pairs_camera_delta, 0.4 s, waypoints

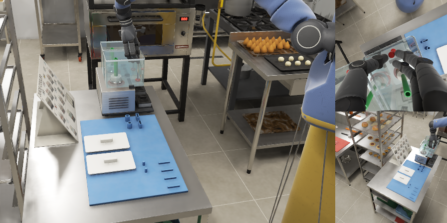R -160 -270 1833, 20 82 54, -22 57 -79, 13, tips 0 -19 176, 15 19 178, -15 14 177. Base. Camera 1000, 6 -86 -51

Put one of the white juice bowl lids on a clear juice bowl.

position x=+2 y=-35 z=-29 rotation rx=-0.3 ry=-0.9 rz=+0.0 grip=+4 thumb thumb_x=+0 thumb_y=-1 thumb_z=+0 index index_x=+0 index_y=-1 index_z=+0 middle middle_x=+0 middle_y=+5 middle_z=+1 | base forward=+0 left=+0 turn_left=+0.0
